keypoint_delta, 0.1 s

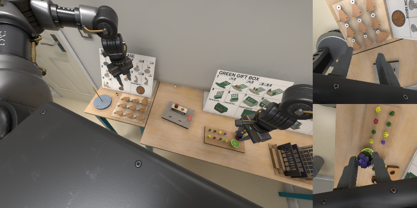R 408 577 189, 0 100 0, -16 0 99, 28. L -170 487 464, 0 100 0, 74 0 67, 44. Base. Head 25 57. Camera 781, 0 84 54, 100 0 0

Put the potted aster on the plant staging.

R501500499499500506501500495 L502500500500500500500500500 B500500524
